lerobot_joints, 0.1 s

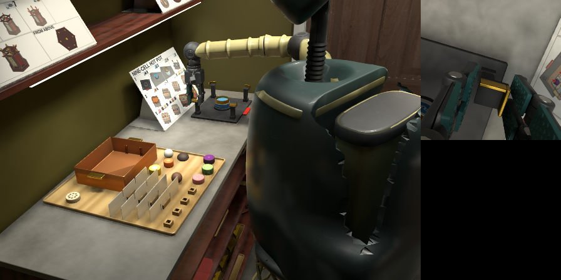R joints 96 42 77 74 -83 -83 -86, 906 -329 89, 0 0 -100, 89 46 0, 39. Torso joints 655. Base. Camera -477 794 828, 66 -58 -47, -67 -74 -3
{"j1.pos": 95.9, "j2.pos": 42.1, "j3.pos": 77.2, "j4.pos": 74.1, "j5.pos": -83.4, "j6.pos": -82.9, "j7.pos": -86.2, "grip.pos": 35, "t1.pos": 655.2, "forward.pos": 0.0, "left.pos": 0.0, "turn_left.pos": 0.0}

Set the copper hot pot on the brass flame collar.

{"j1.pos": 96.3, "j2.pos": 42.1, "j3.pos": 78.3, "j4.pos": 74.1, "j5.pos": -83.6, "j6.pos": -84.2, "j7.pos": -86.1, "grip.pos": 35, "t1.pos": 655.2, "forward.pos": 0.0, "left.pos": 0.0, "turn_left.pos": 0.0}
